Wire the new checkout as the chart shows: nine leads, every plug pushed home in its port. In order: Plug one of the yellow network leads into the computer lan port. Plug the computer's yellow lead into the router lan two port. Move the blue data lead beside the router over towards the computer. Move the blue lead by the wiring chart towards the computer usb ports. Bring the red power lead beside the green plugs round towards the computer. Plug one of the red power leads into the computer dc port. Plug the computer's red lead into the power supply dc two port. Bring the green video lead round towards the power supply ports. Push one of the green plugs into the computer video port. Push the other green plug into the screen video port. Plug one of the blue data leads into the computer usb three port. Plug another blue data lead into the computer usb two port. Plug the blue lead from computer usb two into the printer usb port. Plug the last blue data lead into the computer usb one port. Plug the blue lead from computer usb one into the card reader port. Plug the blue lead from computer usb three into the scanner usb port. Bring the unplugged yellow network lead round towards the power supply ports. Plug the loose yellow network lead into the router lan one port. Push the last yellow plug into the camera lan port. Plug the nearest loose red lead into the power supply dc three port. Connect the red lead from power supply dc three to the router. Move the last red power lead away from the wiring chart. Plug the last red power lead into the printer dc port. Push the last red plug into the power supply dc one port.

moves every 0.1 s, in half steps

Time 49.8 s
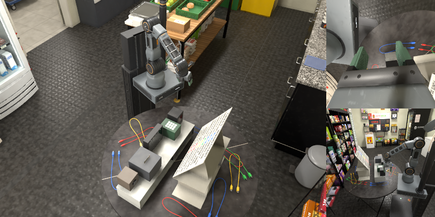C545 R540799619523593528584495446070e481713663

R465520464507532497497
R465520464507532495500
R465520464505530493500
R466520462505530493500
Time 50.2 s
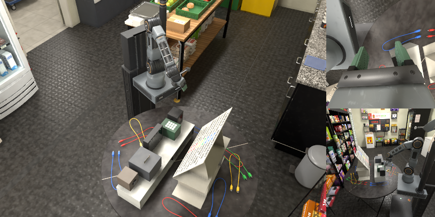C545 R532804611534590525569494428067e484713663

R466522460505530493496
R466524462503530492500
R464524462504530490497
R464526462504530490500
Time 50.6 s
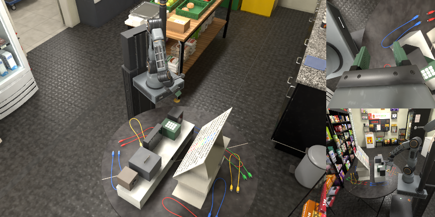C545 R524809602546586519549493413060e487712658

R464528462504530490500
R466526462502530488500
R466526462502530488495
R462528459502530490500
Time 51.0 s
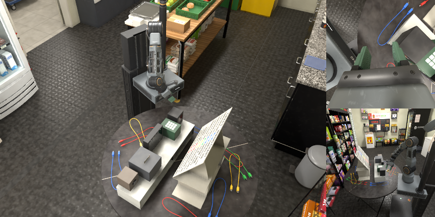C545 R516815594557581509527492404055e487713649

R462526457502530490500
R464526458502530488500
R464528458504530488496
R462530459504530488500
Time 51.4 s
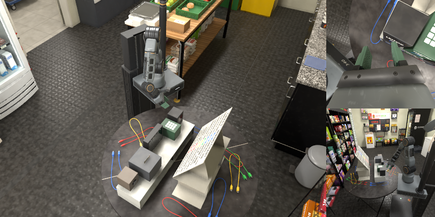C545 R507821584565576497503493400051e484715637

R464528462502530490497
R464526462502530490500
R464528462502530488500
R464526462502530488500
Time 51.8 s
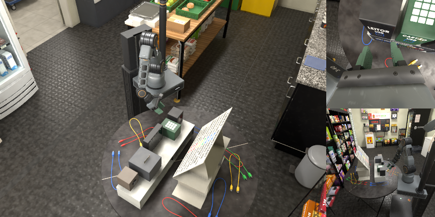C545 R499827576570570482480496402048e478719626

R466524462502528490497
R469520465501524492500
R474518472503520492500
R479514478501516494500
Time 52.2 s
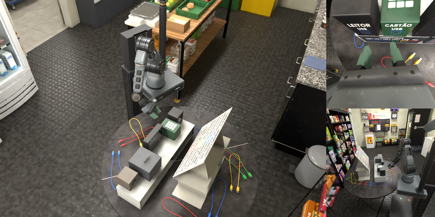C545 R492832569570565471463499407045e472723619

R484510485501514496500
R491506491500508498500
R497502495500502498503
hold
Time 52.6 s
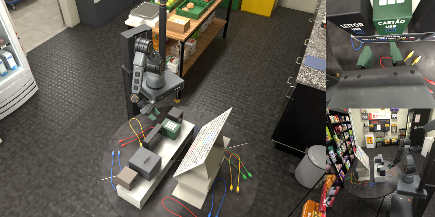C545 R490833567570564468458500409045e470725617

hold
hold
R500500500500500502496
hold
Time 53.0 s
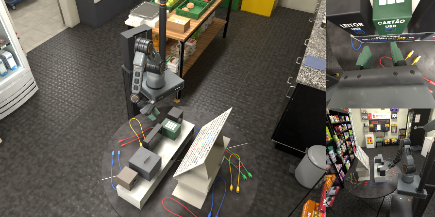C545 R490833567570564468458500409048e470725617

hold
R497504493498508498506
R492508487498514498500
R485510479498520498500
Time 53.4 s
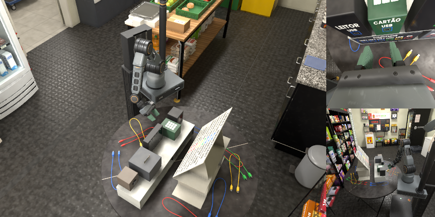C545 R489834565568563463452500412044e470725616

R482512473497524495500
R478514470495528495500
R477516468494530497500
R477516470494530497503
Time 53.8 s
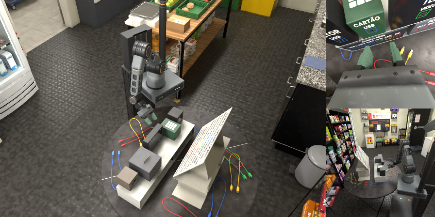C545 R484837558560560447434499425047e467728613

R477516470495530495500
R477514470495530495495
R477514468495530495494
R477514470495530495500
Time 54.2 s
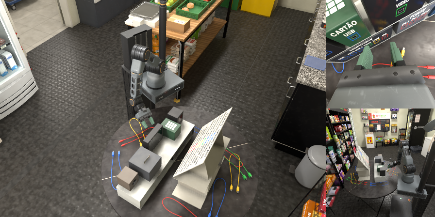C545 R479841551548555432419499442041e465732609

R475514470494530497500
R478514474496528497500
R480512476496526497500
R481510479496522497500
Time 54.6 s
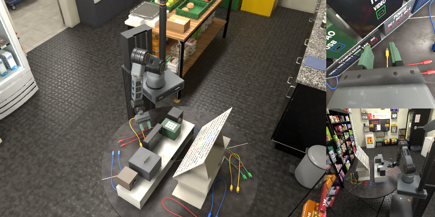C545 R474844546534552421408499460041e465735605

R485508481496518497500
R490506486498514498503
R493506491498510498500
hold
